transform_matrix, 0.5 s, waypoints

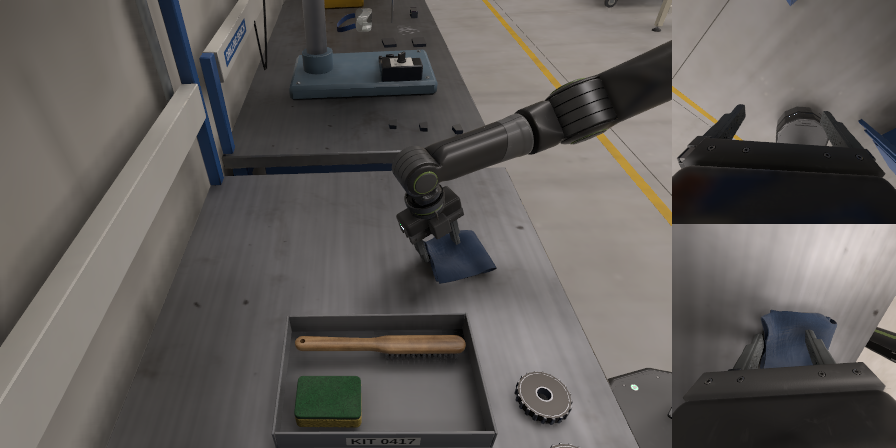R 432 -596 924, -29 12 -95, -88 36 31, 60. L 641 234 950, 0 0 -100, 0 -100 0, 110. Camera 1010 -242 1547, -50 -57 -65, -72 69 -5
right matrix: -0.379 -0.878 -0.291 0.432 -0.925 0.360 0.119 -0.596 0.000 0.315 -0.949 0.924; gripper: 0.060
left matrix: 1.000 0.001 -0.001 0.641 0.001 -1.000 0.001 0.234 -0.001 -0.001 -1.000 0.950; gripper: 0.110

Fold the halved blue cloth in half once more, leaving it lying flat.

right matrix: -0.380 -0.876 -0.296 0.427 -0.925 0.360 0.121 -0.595 0.000 0.320 -0.947 0.924
left matrix: 1.000 0.000 -0.001 0.641 0.000 -1.000 0.001 0.234 -0.001 -0.001 -1.000 0.949
